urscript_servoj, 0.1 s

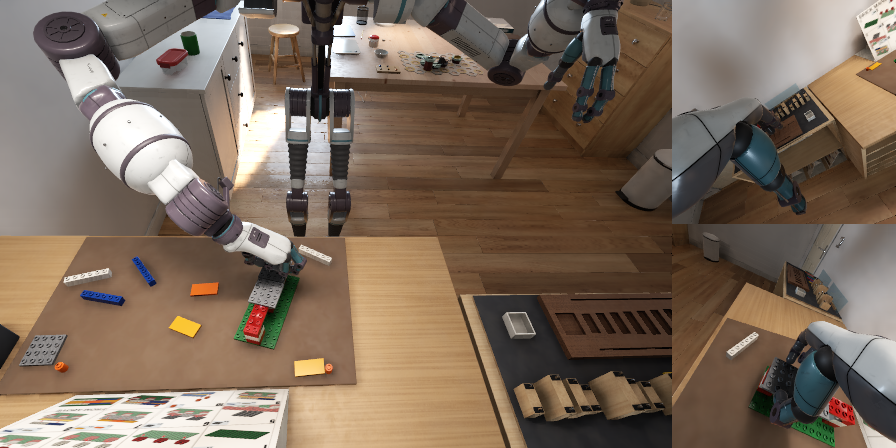R joints 90 45 -97 89 110 -44 -43, 692 -129 84, -9 3 -99, 28 96 1, 33, tips 23 21 138, 24 95 138, 9 55 81. L joints 8 59 45 127 71 -100 14, 455 544 412, 0 0 -100, -100 0 0, 119, tips 21 13 152, 30 -130 154, 6 -130 154. Torso joints 531. Base. Camera 1140 -51 748, -66 9 -74, 6 100 6
servoj([1.5652, 0.7926, -1.6858, 1.5455, 1.9151, -0.7750, -0.7486]) # right
rq_move(184) # right
set_thumb([0.023, 0.021, 0.138]) # right
set_index([0.024, 0.095, 0.138]) # right
set_middle([0.009, 0.055, 0.081]) # right
servoj([0.1475, 1.0372, 0.7787, 2.2171, 1.2339, -1.7493, 0.2393]) # left
rq_move(0) # left
set_thumb([0.021, 0.013, 0.152]) # left
set_index([0.030, -0.130, 0.154]) # left
set_middle([0.006, -0.130, 0.154]) # left
set_torso([0.531])
set_base([0.000, 0.000, 0.0000])

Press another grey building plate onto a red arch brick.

servoj([1.5622, 0.7914, -1.6852, 1.5428, 1.9150, -0.7739, -0.7515]) # right
rq_move(216) # right
set_thumb([0.023, 0.025, 0.137]) # right
set_index([0.024, 0.090, 0.137]) # right
servoj([0.1478, 1.0378, 0.7777, 2.2166, 1.2338, -1.7487, 0.2397]) # left
